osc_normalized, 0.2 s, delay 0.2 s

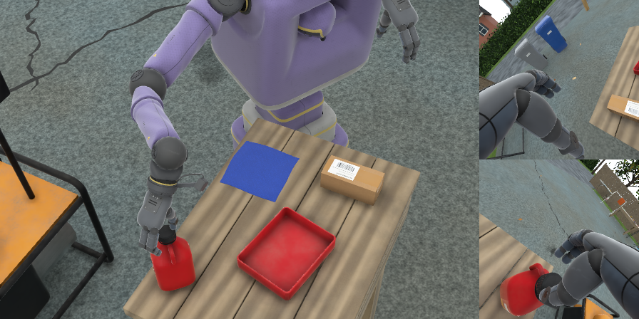R 510 -686 982, -1 2 -100, 45 -89 -2, 56, tips 17 4 105, 26 76 107, 7 76 107. L 481 -34 1192, 0 0 -100, -100 0 0, 83, tips 17 11 104, 26 -92 107, 7 -92 107. Camera 1289 -881 2112, -58 30 -75, 52 85 -6

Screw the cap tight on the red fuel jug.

[-0.002, -0.001, 0.006, 0.001, -0.001, 0.446, -0.29, 0.000, 0.000, 0.000, 0.000, 0.000, 0.000, 0.000, 0.000, 0.000, 0.002, 0.001, -0.001, 0.000, 0.000, 0.000, -1.00, 0.000, 0.000, 0.000, 0.000, 0.000, 0.000, 0.000, 0.000, 0.000]
